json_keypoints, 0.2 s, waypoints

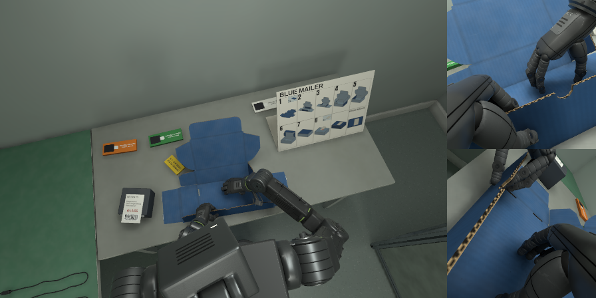R 373 -93 819, 7 0 -100, 19 98 1, 57, tips 17 7 105, 18 75 106, 4 79 105, -10 79 102, -24 80 90. L 303 -1 842, 6 -47 -88, -100 2 -8, 0, tips 14 -26 103, 17 -36 103, 4 -35 103, -10 -39 102, -23 -40 91. Base. Camera 90 -31 1947, 40 -4 -92, -17 -98 -3
{"right": {"points": [364.6, -92.9, 938.6, 365.6, -131.1, 818.5, 380.4, -55.5, 819.3], "thumb": [16.8, 7.2, 105.0], "index": [18.4, 75.1, 106.1], "middle": [3.8, 78.6, 105.0], "ring": [-10.2, 78.6, 102.2], "little": [-23.5, 79.9, 89.9]}, "left": {"points": [295.5, 55.9, 948.0, 292.6, -0.5, 841.7, 312.5, -0.9, 843.2], "thumb": [13.9, -25.8, 103.2], "index": [17.3, -36.1, 103.3], "middle": [4.0, -35.5, 102.8], "ring": [-10.4, -38.5, 102.5], "little": [-23.5, -39.9, 91.3]}, "base": [0.0, 0.0, 0.000]}

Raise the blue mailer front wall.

{"right": {"points": [345.4, -144.5, 959.1, 350.0, -160.7, 834.2, 367.8, -87.0, 849.2], "thumb": [14.8, 4.2, 105.0], "index": [17.4, 76.1, 105.1], "middle": [3.8, 78.5, 105.0], "ring": [-10.2, 79.3, 101.9], "little": [-23.5, 80.1, 90.2]}, "left": {"points": [296.6, 56.1, 945.2, 292.9, 0.0, 838.7, 312.9, -0.5, 840.1], "thumb": [16.1, -54.2, 91.1], "index": [14.7, -19.5, 93.2], "middle": [3.9, -30.2, 98.8], "ring": [-10.4, -39.3, 102.4], "little": [-23.2, -40.4, 92.2]}, "base": [-0.1, -0.1, 0.000]}
